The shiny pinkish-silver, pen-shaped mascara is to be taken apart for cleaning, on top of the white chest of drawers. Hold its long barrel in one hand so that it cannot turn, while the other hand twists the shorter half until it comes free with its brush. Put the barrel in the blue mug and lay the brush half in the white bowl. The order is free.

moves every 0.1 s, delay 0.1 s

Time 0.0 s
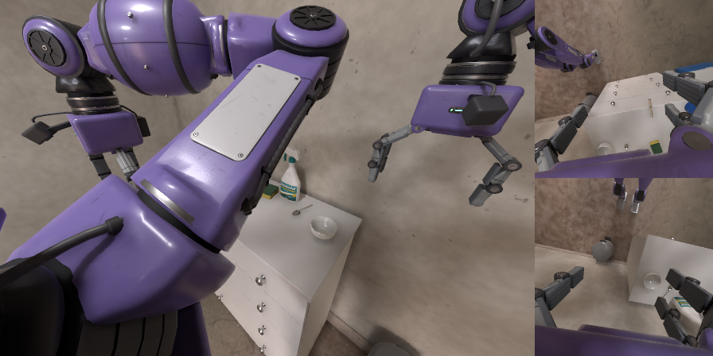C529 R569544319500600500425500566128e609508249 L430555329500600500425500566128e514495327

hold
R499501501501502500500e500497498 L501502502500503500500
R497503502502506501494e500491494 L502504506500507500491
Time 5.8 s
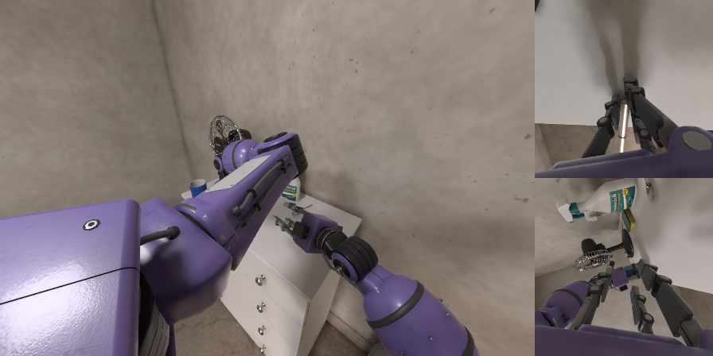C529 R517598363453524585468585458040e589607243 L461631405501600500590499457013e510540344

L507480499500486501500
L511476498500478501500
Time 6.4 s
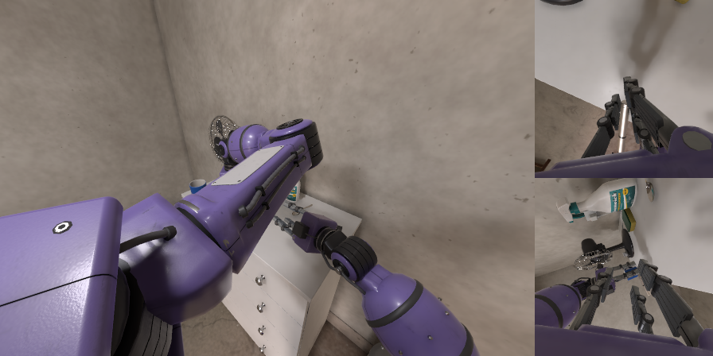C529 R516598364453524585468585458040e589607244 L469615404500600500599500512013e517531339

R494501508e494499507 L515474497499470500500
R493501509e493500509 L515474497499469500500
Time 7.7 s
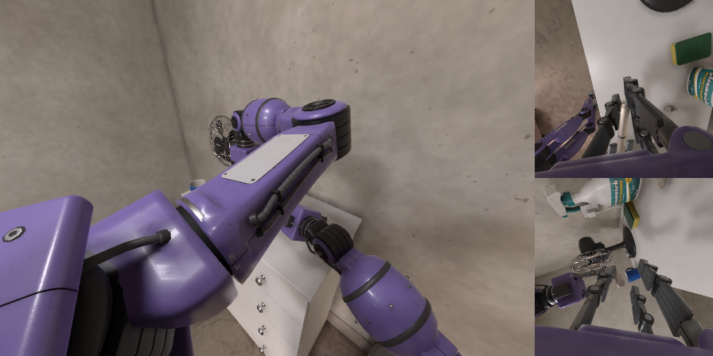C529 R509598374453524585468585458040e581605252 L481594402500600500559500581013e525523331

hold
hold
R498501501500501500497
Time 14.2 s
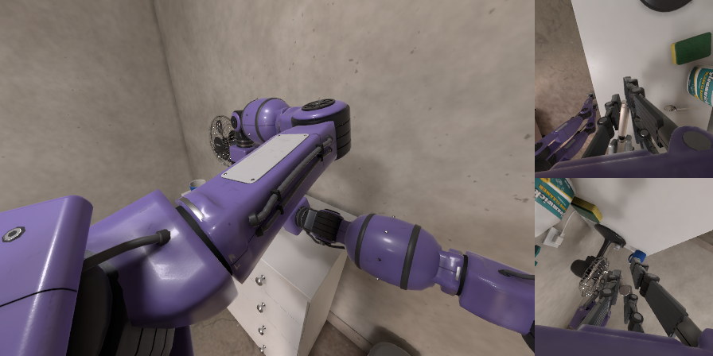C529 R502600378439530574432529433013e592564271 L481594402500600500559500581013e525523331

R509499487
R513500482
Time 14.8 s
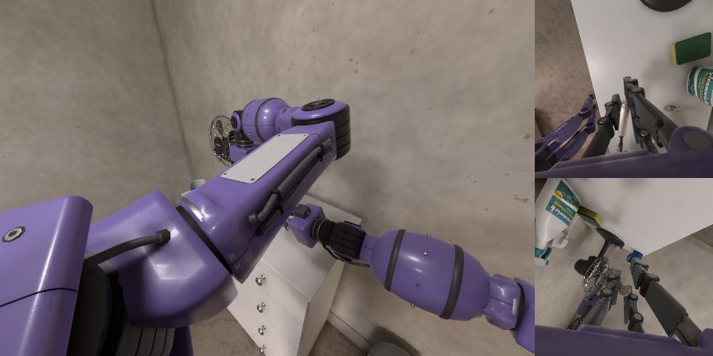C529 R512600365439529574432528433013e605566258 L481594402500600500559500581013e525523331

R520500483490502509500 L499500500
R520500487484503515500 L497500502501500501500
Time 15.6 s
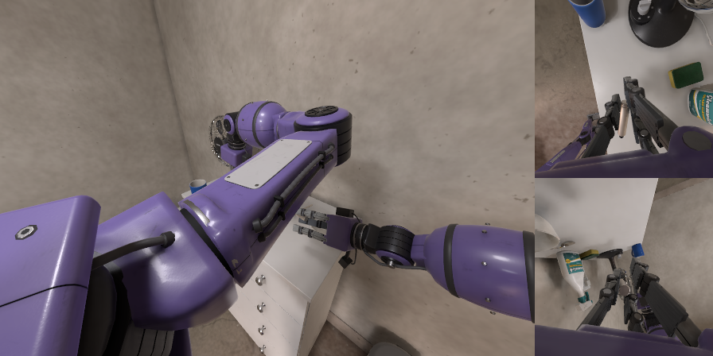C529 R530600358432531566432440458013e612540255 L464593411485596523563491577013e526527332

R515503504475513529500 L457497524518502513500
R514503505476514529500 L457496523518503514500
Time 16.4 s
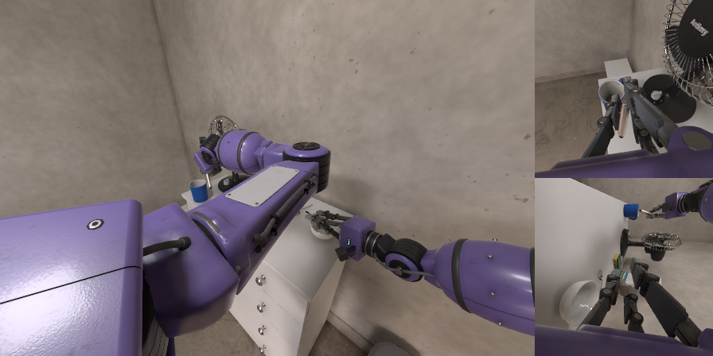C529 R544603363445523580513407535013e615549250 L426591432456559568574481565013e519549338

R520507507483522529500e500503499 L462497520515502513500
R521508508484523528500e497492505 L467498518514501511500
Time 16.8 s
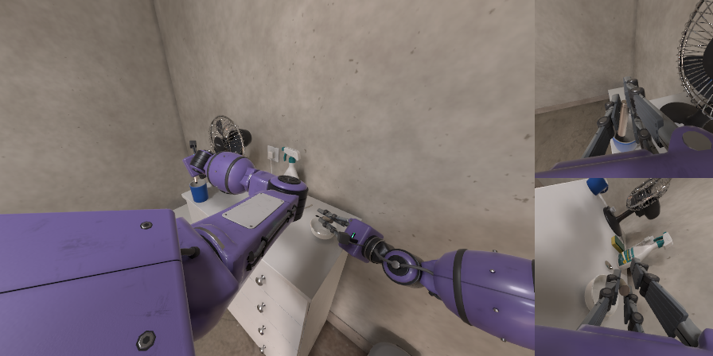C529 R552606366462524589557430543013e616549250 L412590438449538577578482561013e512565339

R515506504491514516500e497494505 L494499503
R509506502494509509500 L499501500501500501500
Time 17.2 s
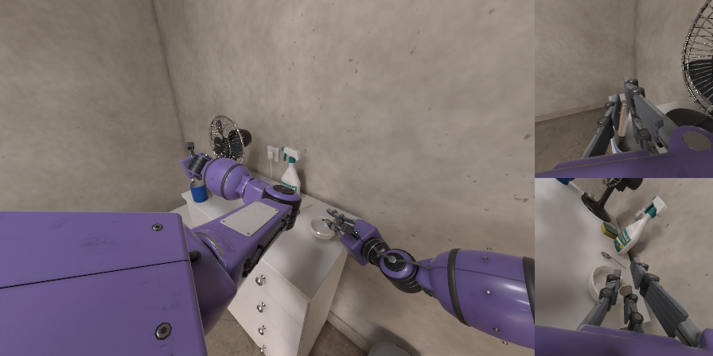C529 R558609368474527593578449537013e614547252 L410589440448534579579482559013e508572339

hold
hold
R500502501 L500505500
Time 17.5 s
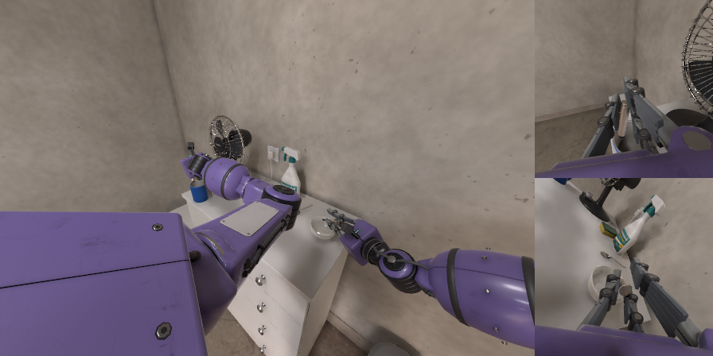C529 R558609368474527593578449537013e614547252 L410589440448533579578482559013e508572339

R500505502 L500511500
R499509504 L500519501500501500500
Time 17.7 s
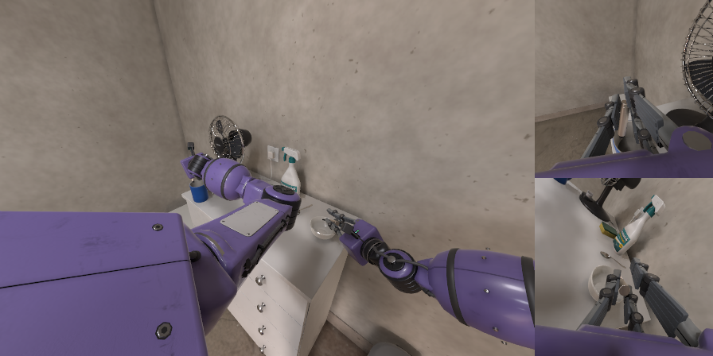C529 R558610368474527593578449537013e614548252 L410591440448534579578482559013e508574339

R498511505 L499525501
R498513505 L499527500e494518495
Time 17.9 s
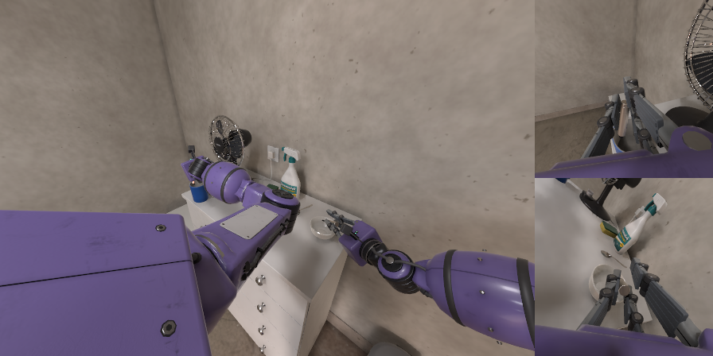C529 R558612369474527593578449537013e613551253 L410596440449534579579482559013e506579338

R498512505 L499525500
R499509504 L500521500e493518494
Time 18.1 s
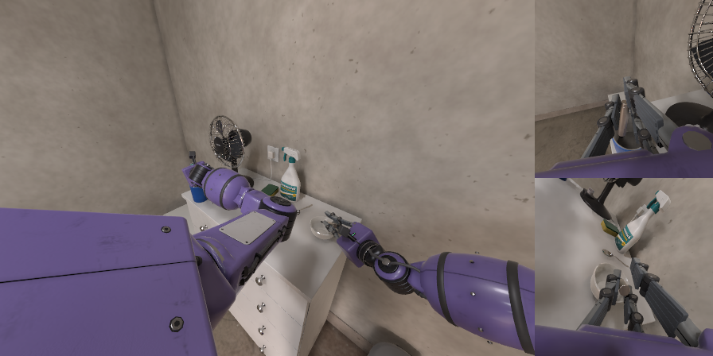C529 R557615370474527593578449537013e612554254 L409601440449533579579482559013e505582336

R499507501499499500500 L501517500e493520493
R500503501 L500511500
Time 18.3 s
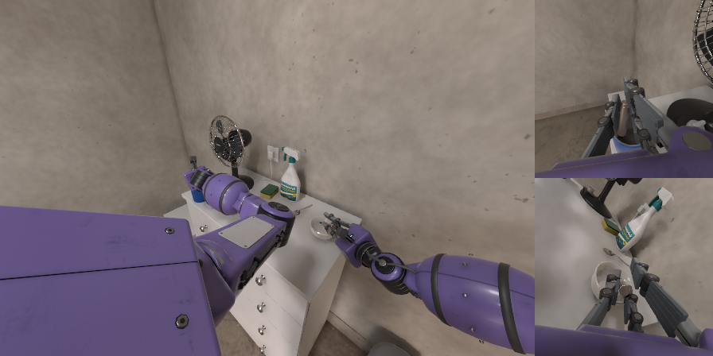C529 R557617371474527593578449537013e612555254 L410606440449534579579482559013e504587335

R500501500500500500517 L500506500500501500514
L500503500500501499511
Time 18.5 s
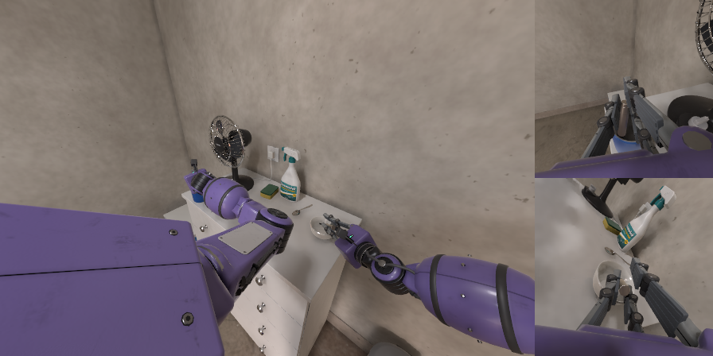C529 R557617371473528592578449538013e612555254 L409608440449534579579482559013e503588334

hold
hold
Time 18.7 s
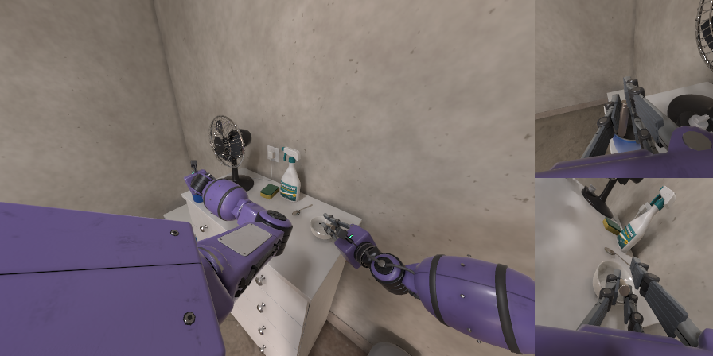C529 R557617371474528592578449537015e612555254 L409609440450534579579482558013e503588334

hold
hold
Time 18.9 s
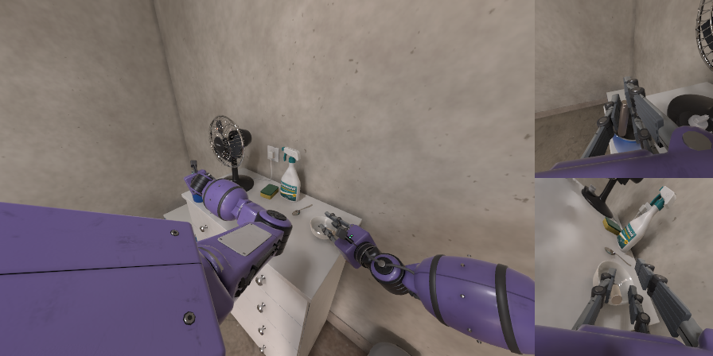C529 R557617371474528592578449537030e612555254 L409609440450534580579481558023e503588334

hold
hold
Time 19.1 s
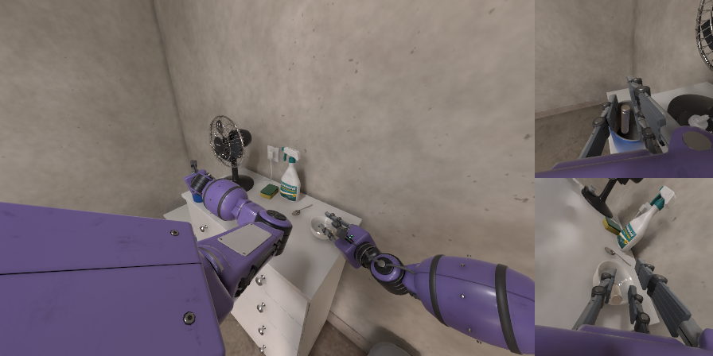C529 R557617371474528592578449537030e612555254 L409609440450534580579481558024e503588334

R501496498 L499494500500499501500
R502491494500501499500 L499488499
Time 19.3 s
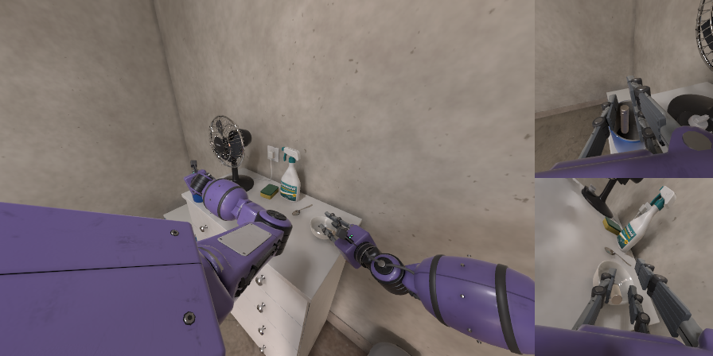C529 R557617371474528592578449537030e612555254 L409609440450534580579481558024e503588334

R503484489 L501480499500499500504
R503479484500500500507 L502475496500500500516
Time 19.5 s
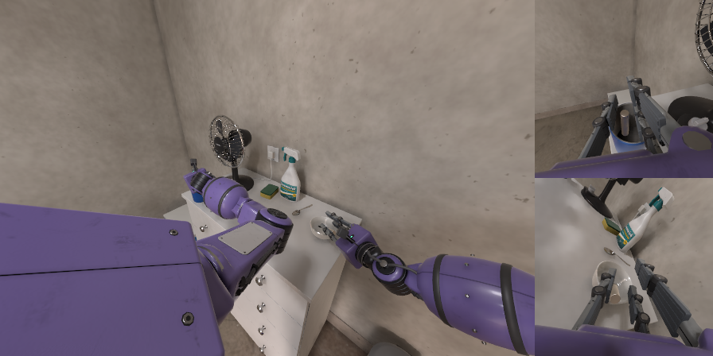C529 R557615370475528593578449537030e612553254 L409606440449533579579482559024e503587334

R505476479 L506473489e515485500
R506477474500499500529 L512474482500500500537e522486495
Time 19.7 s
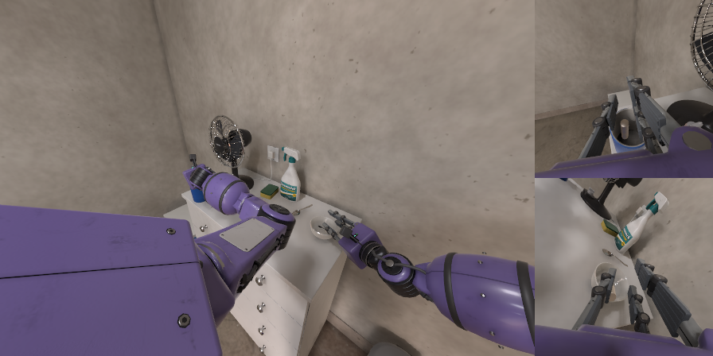C529 R558609365475528593578449536030e616545249 L410599439449533579579482559024e507582335

R507477469 L517475476e526490490
R508480465500500500540 L518479472500500500532e527492486
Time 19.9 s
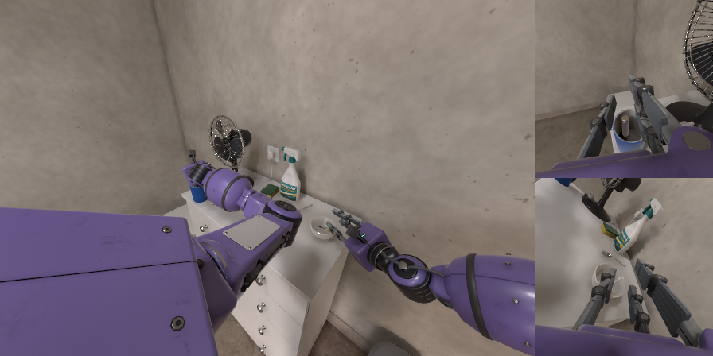C529 R560604359474528593577449537031e620540244 L413593434449533579579482559047e513580333

R506486471 L514485477e521494488
R504490481 L509490486e514496492
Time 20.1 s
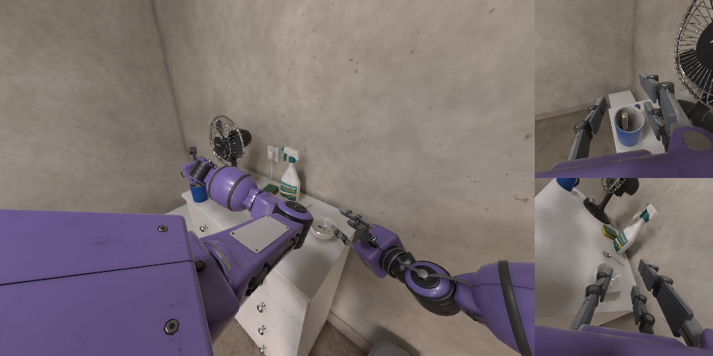C529 R561601352475528593578449537051e621537241 L416590429449534579579482558070e516579331

R501497491 L504498495e507498496
L501499500e502499499
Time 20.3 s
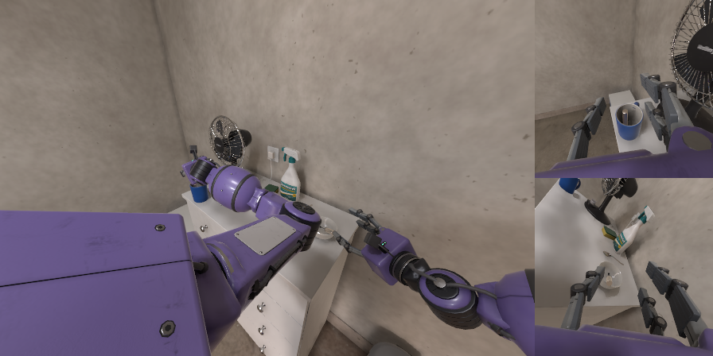C529 R562599347475528593578449537070e623535237 L419587426449534579579482558070e519578330

R500500501 Le501499500
hold
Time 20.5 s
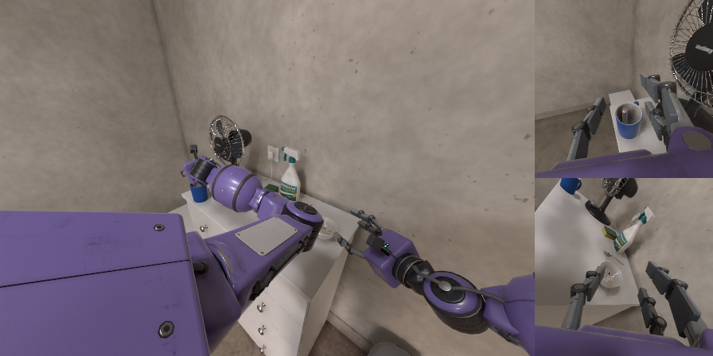C529 R562598347475528593578449537070e623535236 L419587425449534579579482559070e520578329

hold
hold
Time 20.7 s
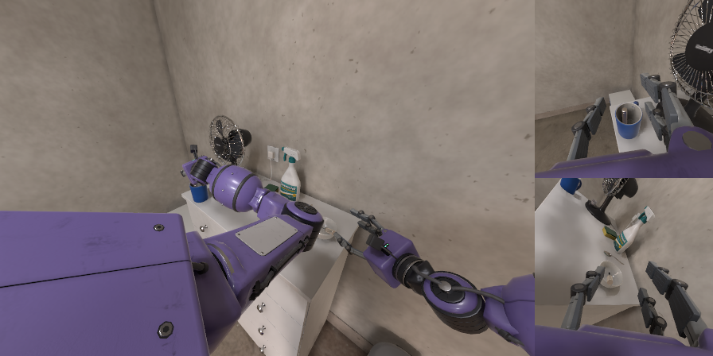C529 R562599347475528593578449537070e623535236 L419587425449534579579482559070e519578329

hold
hold
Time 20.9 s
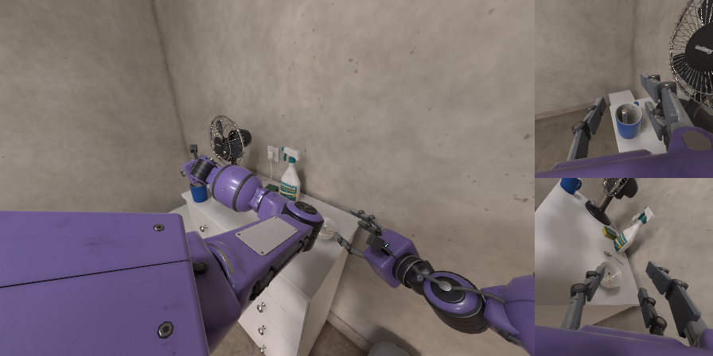C529 R562598347474528593578449537070e623535236 L419587426449533579579482559070e519578330

hold
hold
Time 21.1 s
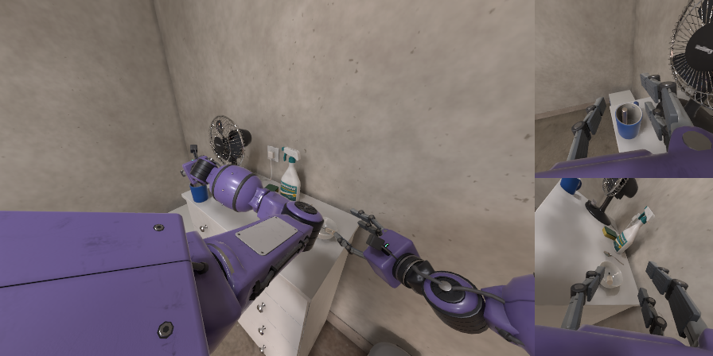C529 R562598347474528593578449537070e623535236 L419587425449534579579482559070e520578329

hold
hold
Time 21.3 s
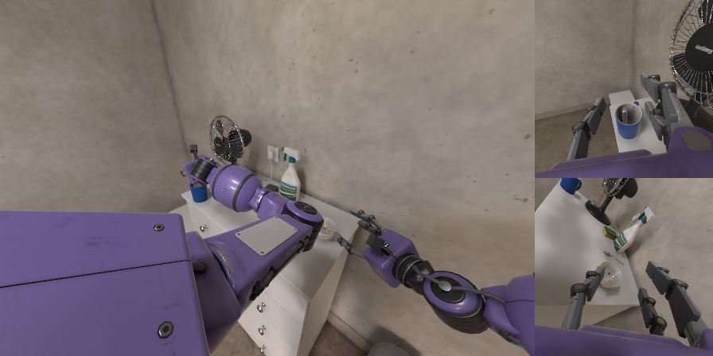C529 R562598347474528593578449537070e623535236 L419587426449533579579482559070e519578330

hold
hold
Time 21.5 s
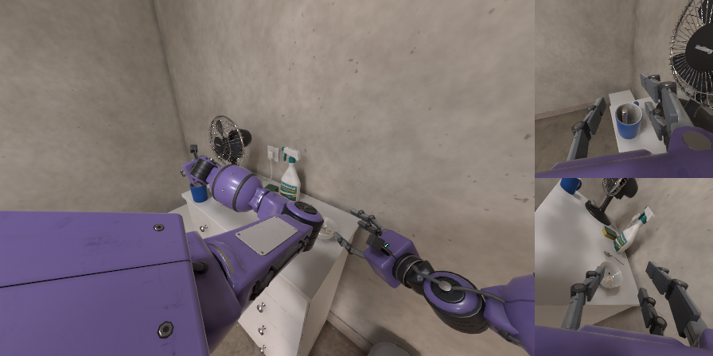C529 R562598347474528593578449537070e623535236 L419587426449534579579482559070e519578329

hold
hold
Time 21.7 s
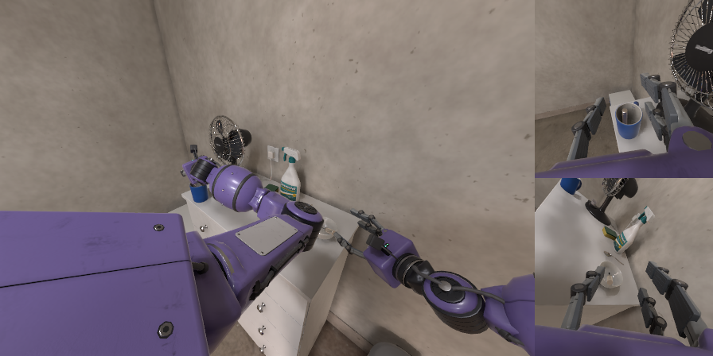C529 R562598347474528593578449537070e623535236 L419587426449534579579482559070e519578329

hold
hold
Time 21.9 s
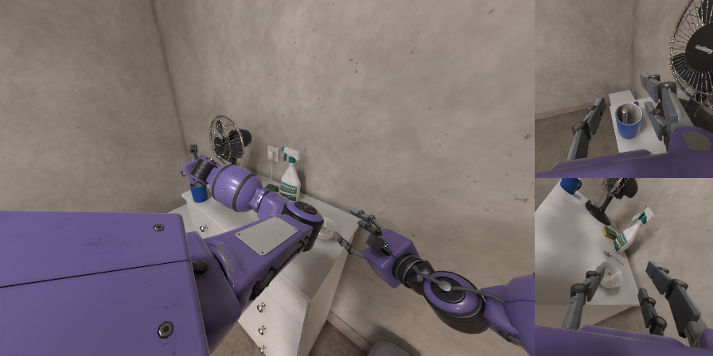C529 R562598347474528593578449537070e623535236 L419587426449534579579482559070e519578329

hold
hold
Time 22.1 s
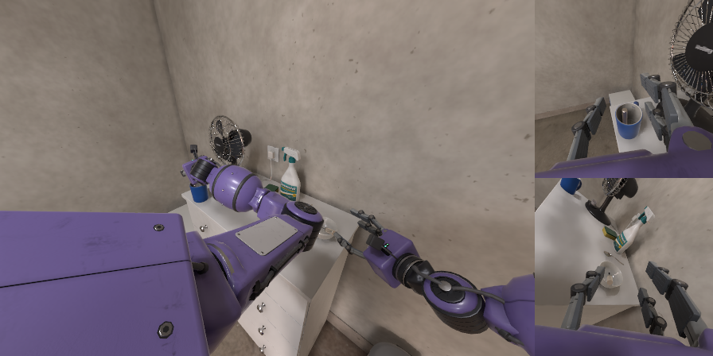C529 R562598347474528593578449537070e623535236 L419587426449534579579482559070e519578329

hold
hold
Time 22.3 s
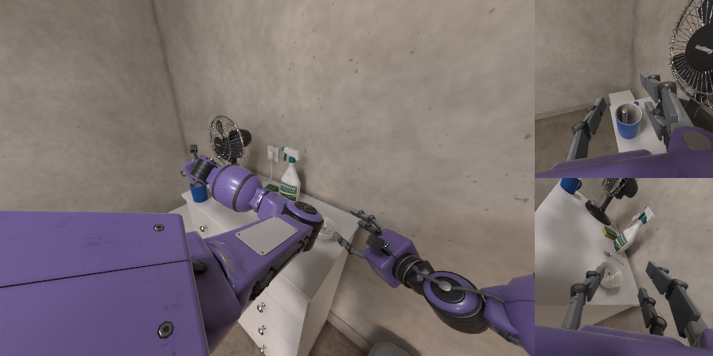C529 R562598347474528593578449537070e623535236 L419587426449534579579482559070e519578329

hold
hold
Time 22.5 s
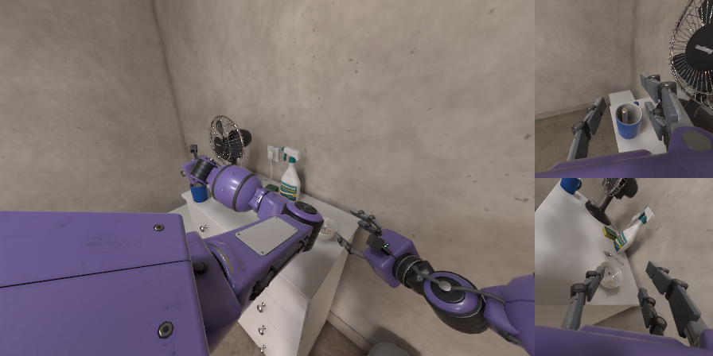C529 R562598347474528593578449537070e623535236 L419587426449534579579482559070e519578329

hold
hold
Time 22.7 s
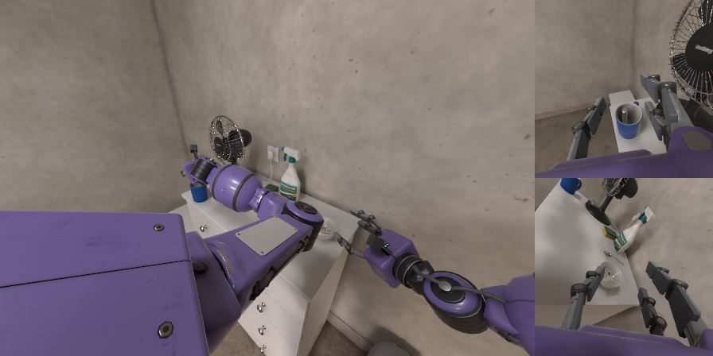C529 R562598347474528593578449537070e623535236 L419587426449534579579482559070e519578329

hold
hold
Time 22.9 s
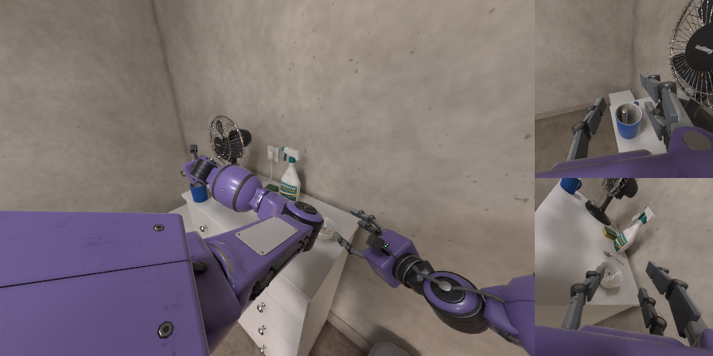C529 R562598347474528593578449537070e623535236 L419587426449534579579482559070e519578329

hold
hold
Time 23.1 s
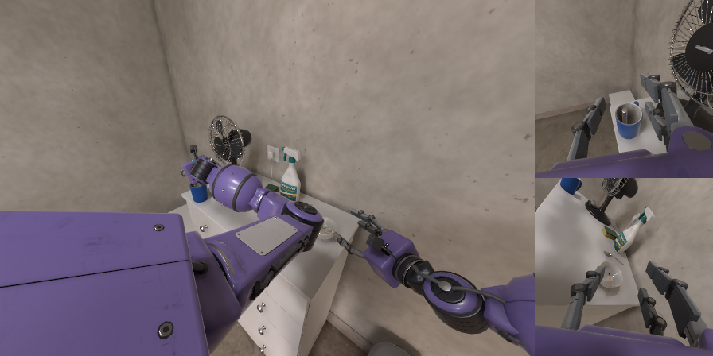C529 R562598347474528593578449537070e623535236 L419587426449534579579482559070e519578329

done
